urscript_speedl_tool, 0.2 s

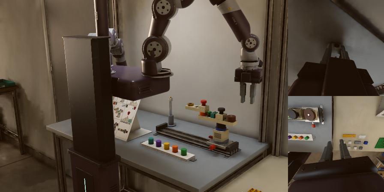R 393 341 1245, 0 100 0, 85 0 -53, 25. L -139 599 2072, 0 100 0, 91 0 -41, 29. Base. Camera 623, -1 24 97, 100 3 0

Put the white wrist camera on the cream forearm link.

speedl(in_tool([0.000, 0.000, 0.000, 0.00, 0.00, 0.00]), a=5) # right
rq_move(187) # right
speedl(in_tool([0.000, -0.001, -0.014, 0.00, 0.00, 0.00]), a=5) # left
rq_move(255) # left
set_base([0.000, 0.000, 0.00])
